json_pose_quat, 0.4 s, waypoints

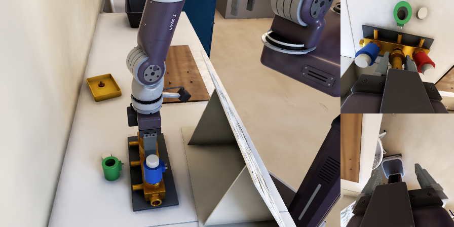R 453 -145 217, 0 0 -100, 0 -100 0, 94. L 157 561 92, 1 0 -100, 87 -49 1, 44. Base. Camera -235 828 571, 59 -51 -63, -64 -77 2
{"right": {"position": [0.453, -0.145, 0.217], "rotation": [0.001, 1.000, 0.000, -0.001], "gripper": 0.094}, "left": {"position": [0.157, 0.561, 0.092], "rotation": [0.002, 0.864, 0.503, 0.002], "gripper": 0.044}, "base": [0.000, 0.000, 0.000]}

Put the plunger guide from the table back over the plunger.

{"right": {"rotation": [0.000, 1.000, 0.000, 0.000]}, "left": {"position": [0.158, 0.560, 0.082], "gripper": 0.034}}
